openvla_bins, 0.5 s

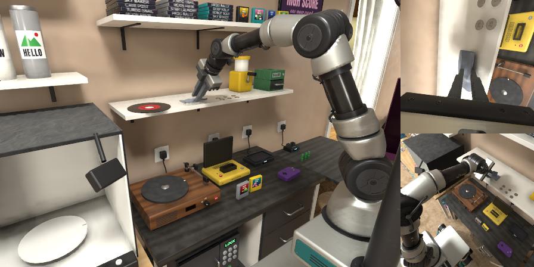R -17 -164 1052, -37 50 78, 41 84 -35, 20. Camera 1451, -1 -94 -34

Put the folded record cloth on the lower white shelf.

143 126 103 128 128 128 101
